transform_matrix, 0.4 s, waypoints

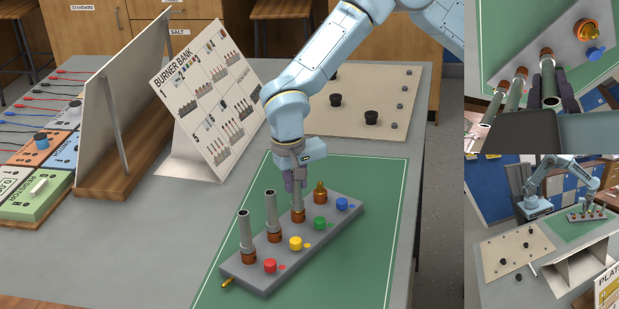R 547 272 114, 0 0 -100, -78 -63 0, 21. Base. Camera 261 1320 860, 31 -80 -52, -95 -30 -11
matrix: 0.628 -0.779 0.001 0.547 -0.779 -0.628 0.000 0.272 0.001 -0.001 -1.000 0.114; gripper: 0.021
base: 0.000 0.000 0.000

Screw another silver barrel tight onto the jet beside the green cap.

matrix: 0.351 -0.936 0.001 0.547 -0.936 -0.351 -0.001 0.269 0.001 -0.001 -1.000 0.113; gripper: 0.012
